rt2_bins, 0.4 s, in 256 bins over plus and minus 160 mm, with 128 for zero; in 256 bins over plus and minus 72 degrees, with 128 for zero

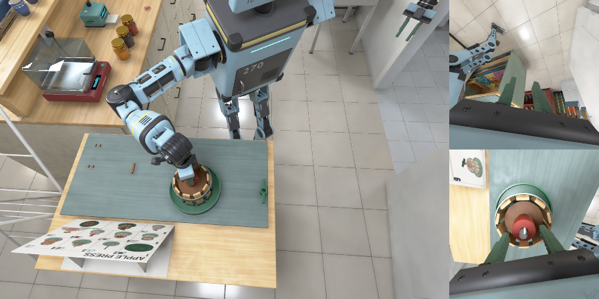R 387 -477 194, 0 -1 -100, -99 14 0, 63. L 234 640 248, 20 -44 -88, 92 38 2, 34. Base. Camera 766 -473 1051, -43 16 -89, 44 90 -4

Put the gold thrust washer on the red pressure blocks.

0 101 117 160 128 128 140 110 128 128 128 128 128 128 177 128 128 128
